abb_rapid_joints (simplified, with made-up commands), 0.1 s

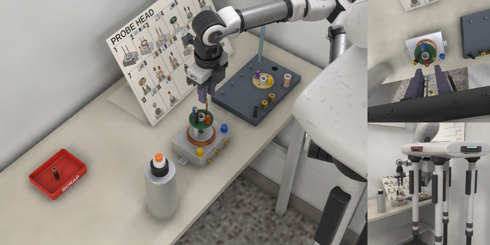R joints 62 106 -75 129 -69 92 63, 590 34 212, 1 0 -100, 10 -99 0, 25. Torso joints 686. Base. Camera -97 766 1258, 48 -45 -76, -70 -72 -1
MoveAbsJ [62.5,105.5,-74.7,129.0,-68.8,91.5,63.2], v10, fine, tool0;
g_MoveTo 25.3;
Set_torso [686.5];
Set_base [0.0,0.0,0.0];

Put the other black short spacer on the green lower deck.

MoveAbsJ [70.8,102.5,-73.8,131.5,-70.2,93.5,57.2], v400, fine, tool0;
